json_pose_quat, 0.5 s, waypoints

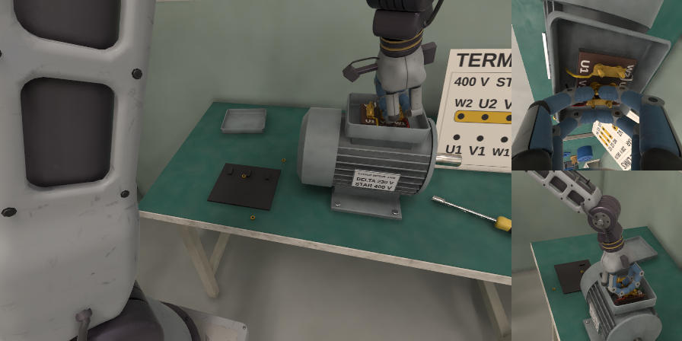R 810 -345 230, 27 -22 -94, 95 23 22, 5, tips 18 -11 130, 18 10 131, -18 6 130, -18 -6 130. Base. Camera 275 -214 535, 70 23 -68, 25 -96 -7
{"arm": {"position": [0.810, -0.345, 0.230], "rotation": [0.176, 0.621, 0.764, -0.001], "gripper": 0.005, "thumb": [0.018, -0.011, 0.130], "index": [0.018, 0.010, 0.131], "middle": [-0.018, 0.006, 0.130], "ring": [-0.018, -0.006, 0.130]}, "base": [0.000, 0.000, 0.000]}

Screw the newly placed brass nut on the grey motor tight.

{"arm": {"position": [0.803, -0.346, 0.230], "rotation": [0.172, 0.750, 0.638, -0.032], "gripper": 0.000, "thumb": [0.018, -0.007, 0.129], "index": [0.018, 0.004, 0.127], "middle": [-0.018, 0.003, 0.128], "ring": [-0.018, -0.003, 0.128]}}
